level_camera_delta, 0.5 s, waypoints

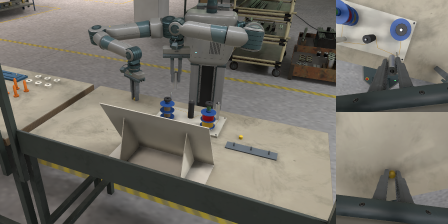R -170 773 1556, 0 100 0, -69 0 72, 17. L 50 596 1414, 1 100 0, -100 1 -1, 21. Base. Camera 787, 1 48 88, 100 -2 0

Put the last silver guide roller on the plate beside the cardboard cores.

R500500500500500500493 L481524520500500501490 B500500500
